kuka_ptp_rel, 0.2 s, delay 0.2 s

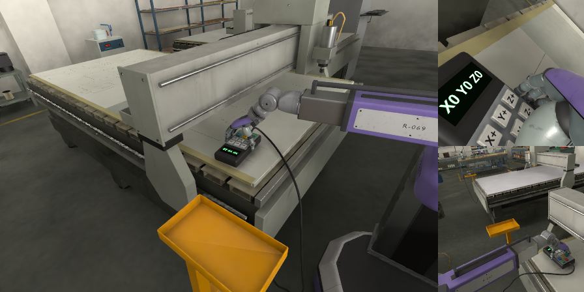R joints 80 89 104 -2 -53 4, 180 -683 35, 0 1 -100, 12 -99 -1, 93, tips 16 -8 123, 21 106 117, 4 104 123, -12 106 119, -28 99 100. Torso joints 505. Camera 810 -229 548, -62 -56 -56, -64 77 -6

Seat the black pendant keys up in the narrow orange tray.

PTP_REL {A1 -0.35, A2 0.93, A3 -2.2, A4 -0.23, A5 -0.95, A6 0.37}
GRIP(83.5)
